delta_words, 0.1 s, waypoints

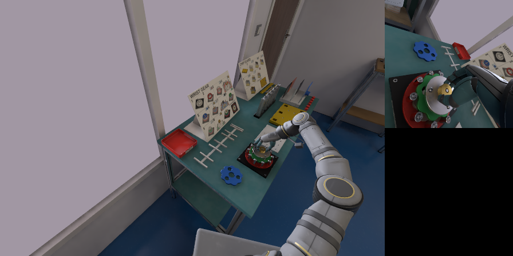R 349 594 482, 0 100 0, -98 0 22, 25, tips 13 21 104, 18 57 106, 4 58 105. Base. Camera 1483, 0 68 73, 100 0 0

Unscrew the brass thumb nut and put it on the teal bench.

R right 2 up 1 away 3 cw 2 close 13t500500500i500500500m500500500 B500501500
